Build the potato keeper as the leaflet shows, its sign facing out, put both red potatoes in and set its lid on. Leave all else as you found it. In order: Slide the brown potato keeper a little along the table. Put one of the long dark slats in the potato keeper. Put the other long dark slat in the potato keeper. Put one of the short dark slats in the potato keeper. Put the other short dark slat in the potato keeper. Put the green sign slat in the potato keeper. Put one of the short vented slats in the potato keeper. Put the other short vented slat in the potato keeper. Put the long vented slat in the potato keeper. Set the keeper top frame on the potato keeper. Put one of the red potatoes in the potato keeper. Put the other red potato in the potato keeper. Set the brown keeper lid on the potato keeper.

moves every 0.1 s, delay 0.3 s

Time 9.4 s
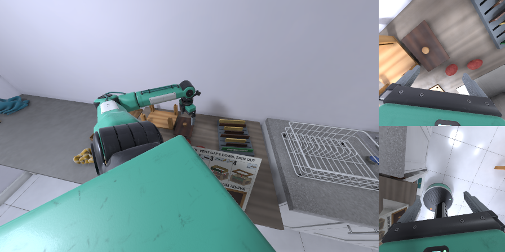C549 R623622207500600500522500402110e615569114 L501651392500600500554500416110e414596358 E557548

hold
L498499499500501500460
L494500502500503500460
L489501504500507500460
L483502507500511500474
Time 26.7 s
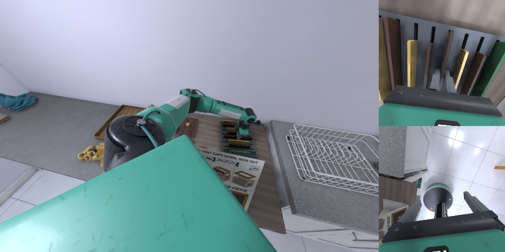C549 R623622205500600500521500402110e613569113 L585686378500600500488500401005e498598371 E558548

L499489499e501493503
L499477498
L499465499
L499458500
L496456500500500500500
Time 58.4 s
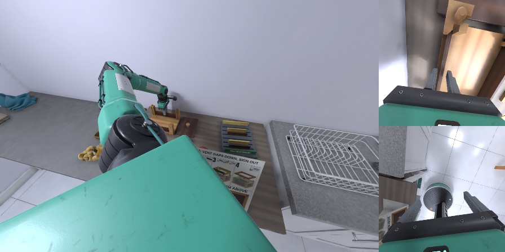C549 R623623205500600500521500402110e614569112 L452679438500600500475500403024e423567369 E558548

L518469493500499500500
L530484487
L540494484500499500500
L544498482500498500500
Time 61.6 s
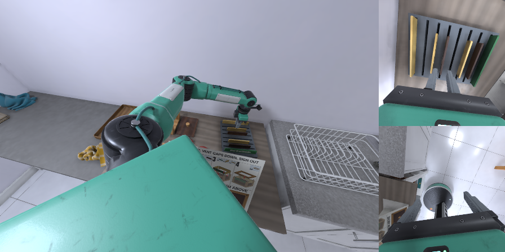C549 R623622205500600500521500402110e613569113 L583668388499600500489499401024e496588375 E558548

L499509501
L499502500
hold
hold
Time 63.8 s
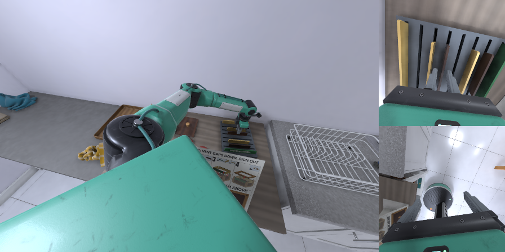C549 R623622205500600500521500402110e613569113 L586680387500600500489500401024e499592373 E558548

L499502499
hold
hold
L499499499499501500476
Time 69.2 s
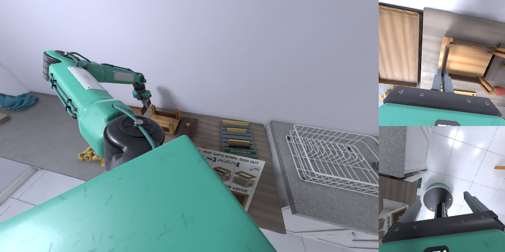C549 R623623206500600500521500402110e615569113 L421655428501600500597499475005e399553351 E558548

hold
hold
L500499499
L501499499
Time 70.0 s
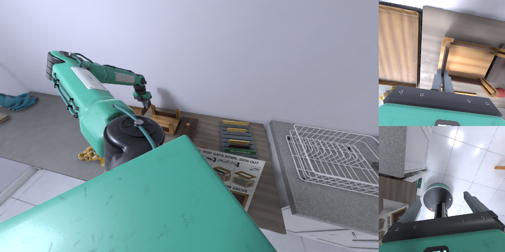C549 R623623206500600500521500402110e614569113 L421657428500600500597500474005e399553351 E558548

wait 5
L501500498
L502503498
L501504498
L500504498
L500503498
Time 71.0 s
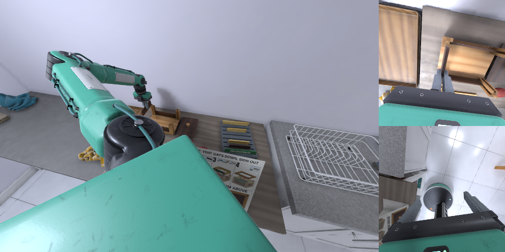C549 R623623206500600500521500402110e614569113 L422657427500600500597500474005e400553352 E558548

L500502499
L499501499
hold
hold
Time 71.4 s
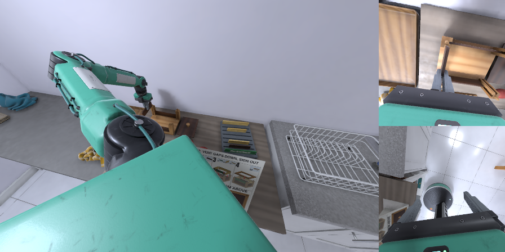C549 R623623206500600500521500402110e614569113 L422659427500600500597500474005e400553352 E558548

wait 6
L500499498
L500501498
hold
L500501498500499500500
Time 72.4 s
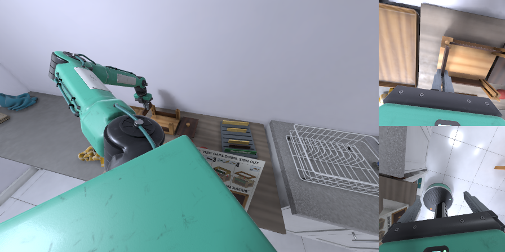C549 R623623206500600500521500402110e614569113 L422660427500600500597500474005e400553352 E558548

L500502498
L500503498
L499503498
L500503498
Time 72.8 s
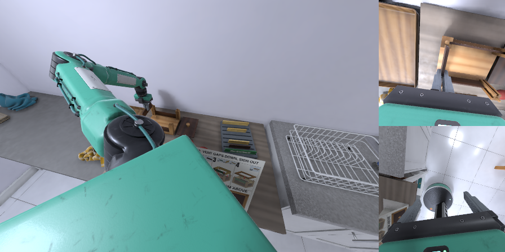C549 R623623206500600500521500402110e614569113 L422661427500600500597500475005e401554353 E558548

L500502499
hold
hold
hold
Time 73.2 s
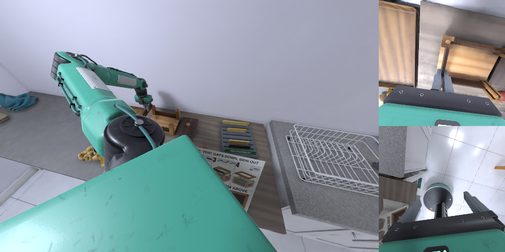C549 R623623206500600500521500402110e614569113 L422663427500600500597500475005e401554353 E558548

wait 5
L500502499
L500506500
L500511500e504507504
L501514500
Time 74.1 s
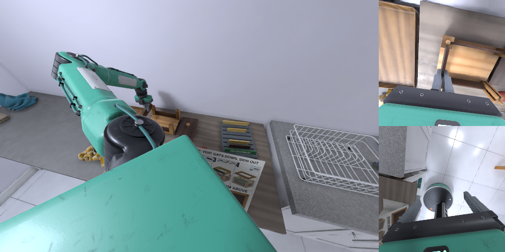C549 R623623206500600500521500402110e614569113 L422664427500600500597500475005e402554354 E558548

L501516499500501501500
L500516499
L500516499
L500516499
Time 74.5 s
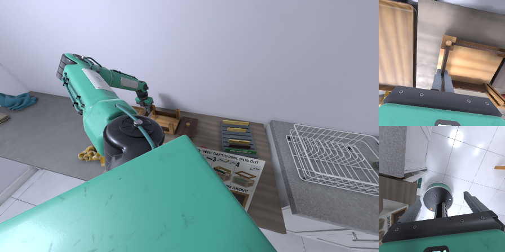C549 R623622206500600500521500402110e614569113 L422669427500600500597500474005e404557356 E558548

L500516499
L500516499
L500514499
L500511499
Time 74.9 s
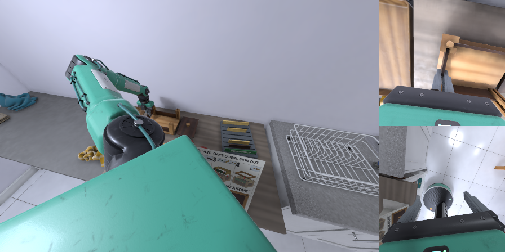C549 R623622206500600500521500402110e614569113 L422677427499600500597500474005e408559360 E558548

L499508499
L499506499
hold
hold
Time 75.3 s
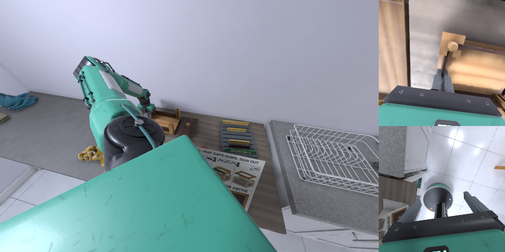C549 R623622206500600500521500402110e614569113 L422682427499600500597500474005e411561362 E558548

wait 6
L500499499500500500519
hold
hold
hold
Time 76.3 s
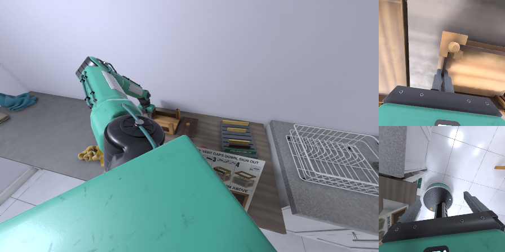C549 R623622206500600500521500402110e614569113 L422683427499600500597500474006e412562363 E558548

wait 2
L499488499
L499476498
L499464497
L500457497
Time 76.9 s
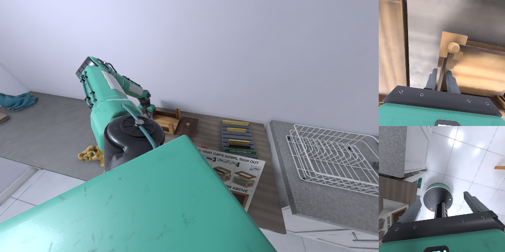C549 R623622206500600500521500402110e614569113 L422683427499600500597501474024e411561362 E558548

L502454497
L506458496e482490481
L517470492500504499500
L530484487500509499500
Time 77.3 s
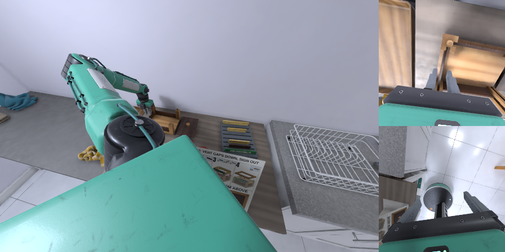C549 R623622206500600500521500402110e614569113 L422667427499600500597501474024e402554354 E558548

L539494483500512500500
L543499482500513500500
L545500481500512500500
L545499480500512500500
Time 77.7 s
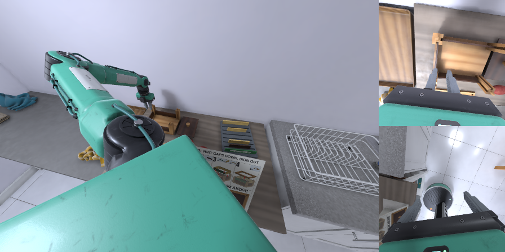C549 R623622206500600500521500402110e615569113 L431656423500600500594500466024e399552351 E558548

L544499480500512500500
L544498480500512499500
L545499480499512499500
L544500479499513500500
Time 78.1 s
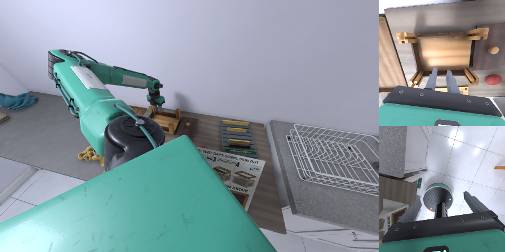C549 R623622206500600500521500402110e614569113 L448656416499600501587501451024e400552352 E558548

L543500480500513500500
L543499480500512500500
L543498479500512499500
L543499479500512499500
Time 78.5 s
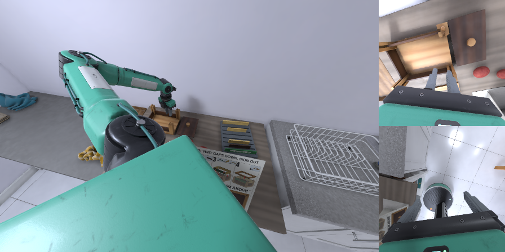C549 R623622206500600500521500402110e614569113 L469656407499600500575500434024e406555358 E558548

L543499480500512500500
L543499481500512500500
L544498481500513500500
L544498480500513500500
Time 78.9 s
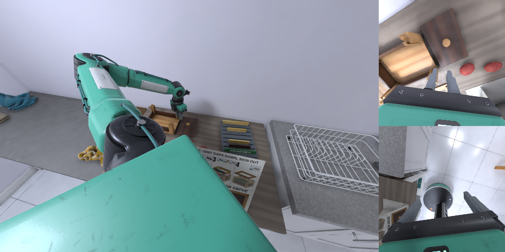C549 R623622206500600500521500402110e614569113 L486656399500600500563500423024e411558363 E558548

L544498480500512499500
L544499480500512499500
L544499480500512500500e536513516
L543499480500512500500
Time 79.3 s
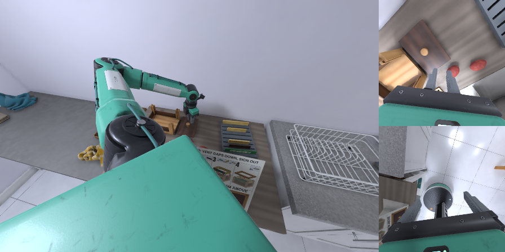C549 R623622206500600500521500402110e614569113 L507656390500600500546500411024e425566371 E558548

L543500481500512500500
L543502479500512500500
L543500480500513499500
L543499481500513499500
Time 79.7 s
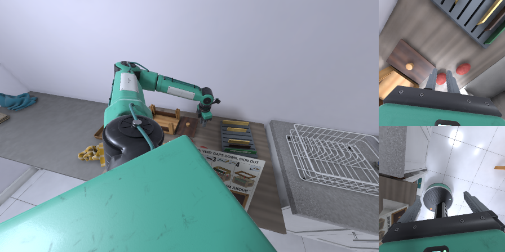C549 R623622206500600500521500402110e614569113 L524656383500600500531500405024e436570376 E558548

L543499481500512500500
L543500480501512500500
L543501480501512499500e546508502
L543503481500512499500
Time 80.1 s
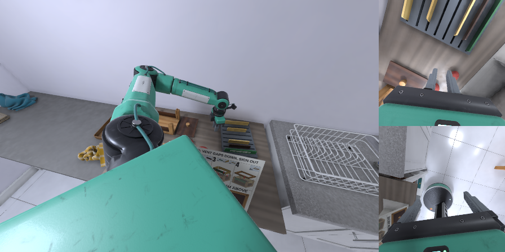C549 R623622206500600500521500402110e614569113 L545657374500600500510500401024e458577380 E558548

L541507483500509500500
L539513485500506500500
L537521487
L534527490
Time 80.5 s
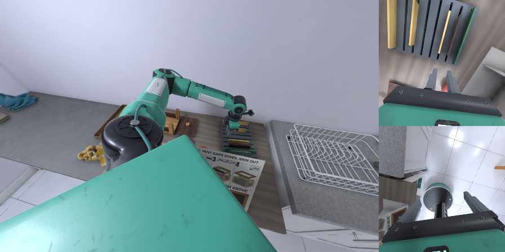C549 R623622205500600500521500402110e613569113 L562657366501600500494500400024e472580380 E558548

L525529494
L515528497
L505523499e512509494
L500517499
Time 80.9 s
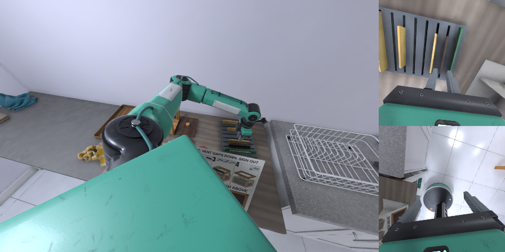C549 R623622205500600500521500402110e613569113 L580668360500600500489500401024e492588376 E558548

L498508500
hold
L499499500
hold
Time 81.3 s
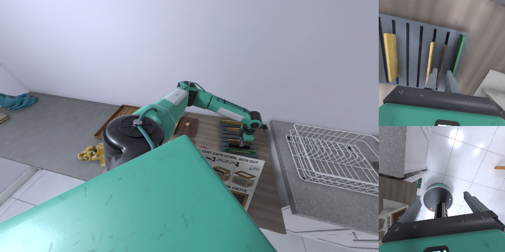C549 R623622205500600500521500402110e613569113 L583677360500600500489500401024e495592374 E558548

hold
hold
L498499500
hold
L498500500
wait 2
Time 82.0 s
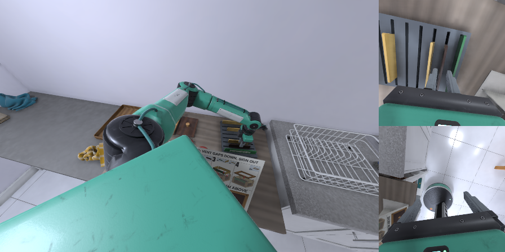C549 R623622205500600500521500402110e613569113 L582677360501600500489500401024e495591374 E558548

hold
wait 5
L499507500500501500500
L499515499
L500518499500501500500
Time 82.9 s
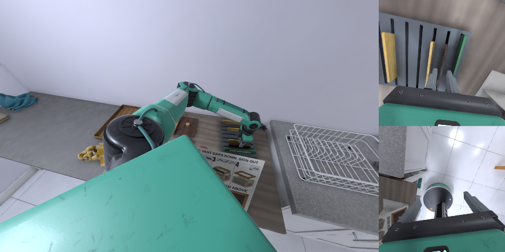C549 R623622205500600500521500402110e613569113 L582678360500600500489500401024e495592374 E558548

L500516500500501500500
L499510500
hold
hold
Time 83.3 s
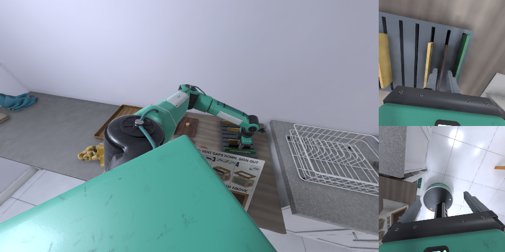C549 R623622205500600500521500402110e613569113 L583684360500600500488500401024e496594373 E558548

hold
L499499500500500500476
hold
hold
hold
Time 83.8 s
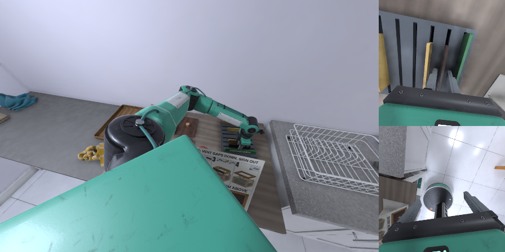C549 R623622205500600500521500402110e613569113 L582686360500600500487500401024e497596372 E558548

hold
hold
L499489499
L499478499
L497467499
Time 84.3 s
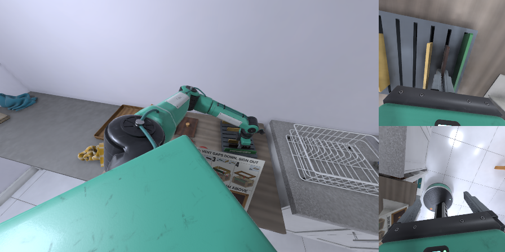C549 R623622205500600500521500402110e613569113 L582686360500600500487500401005e497596372 E558548

L492460500e491480509
L484459503
L475463506
L470466507
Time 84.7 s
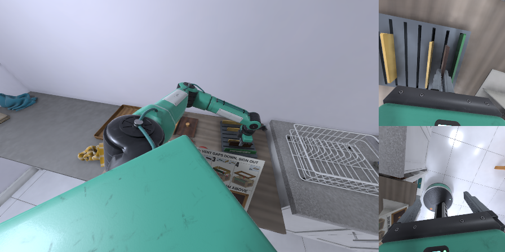C549 R623622205500600500521500402110e613569113 L581673360500600500487500401005e493589375 E558548

L467469508
L466473509
L465476510500499500500
L465482512500493500500
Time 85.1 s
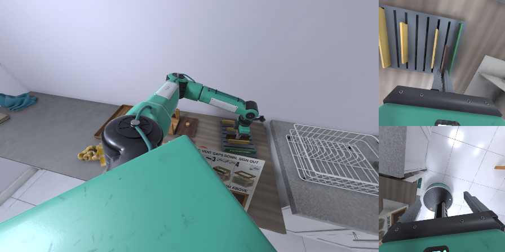C549 R623622205500600500521500402110e613569113 L570658363500600500487500401005e480582379 E558548

L464488515500487501500
L463493518500484501500e467489499
L463496519500484500500
L463498519500484500500
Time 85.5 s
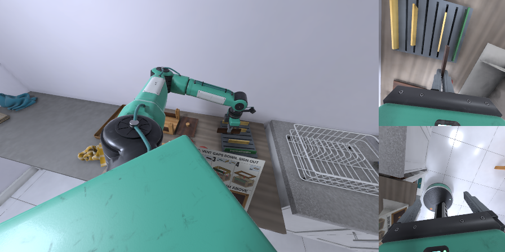C549 R623622205500600500521500402110e613569113 L555650369500600500497500400005e464577381 E558548

L463500519500484500500
L463499519500483500500
L463498518500483500500
L463498518500484500500
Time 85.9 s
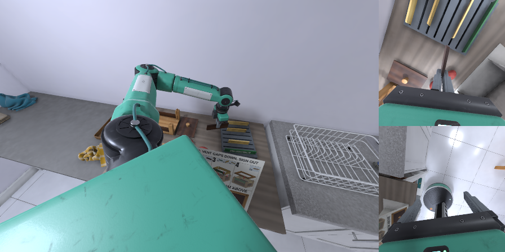C549 R623623205500600500521500402110e614569113 L539650377500600500522500402005e448573379 E558548

L463499519500484500500
L464500520500483500500
L465500520500483500500
L465499519500484500500
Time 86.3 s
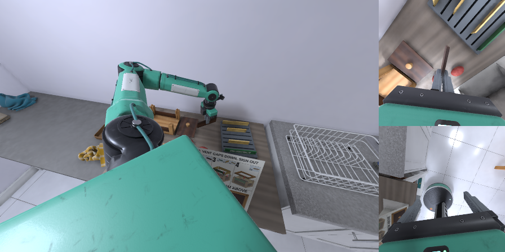C549 R623623206500600500521500402110e614569113 L524650386500600500545500411005e434569375 E558548

L465499518500484500500
L465500518500483500500
L464499518500483500500
L463498518501484500500
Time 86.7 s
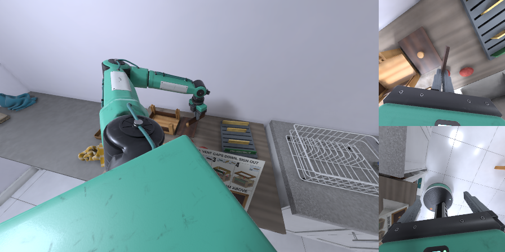C549 R623623206500600500521500402110e614569113 L510650393500600500563500423005e426566371 E558548

L463498518501484500500e481494488
L464498518500484500500
L465498519500483500500
L464498519500483501500
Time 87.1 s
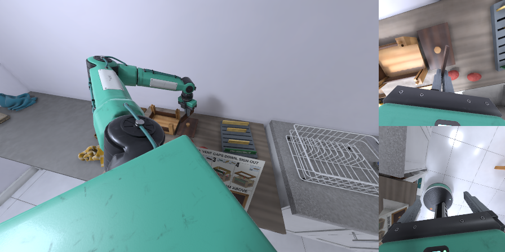C549 R623623206500600500521500402110e614569113 L495650402500600501581500441005e417561366 E558548

L465500518500484500500
L471503515501487500500
L479507510501491500500e495502497
L489511504500495500500
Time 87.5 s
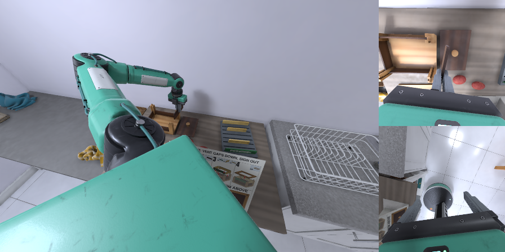C549 R623622206500600500521500402110e614569113 L478649411500600500594500466005e409556361 E558548

L497513500
L499509498
hold
hold
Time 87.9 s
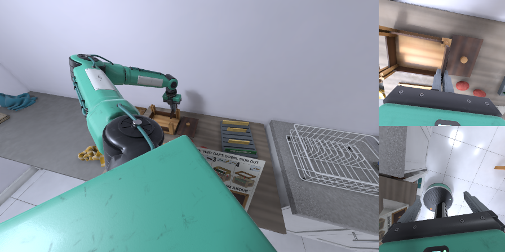C549 R623622206500600500521500402110e614569113 L473655414500600500597500474005e409558360 E558548

hold
hold
L500499499
L501499499
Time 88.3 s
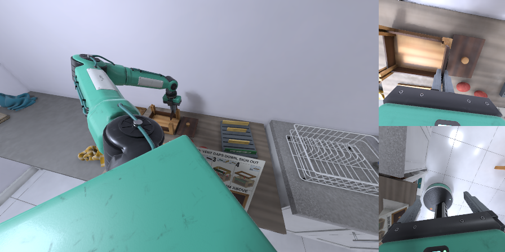C549 R623622206500600500521500402110e614569113 L473655414500600500597500474005e409558360 E558548

L501499498
L501499498
hold
hold
hold
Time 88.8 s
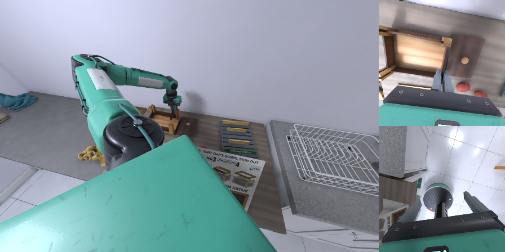C549 R623622206500600500521500402110e614569113 L473655414500600500597500474005e409558360 E558548

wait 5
L498502498
L497505496
L497506497
L498505498
L500505499
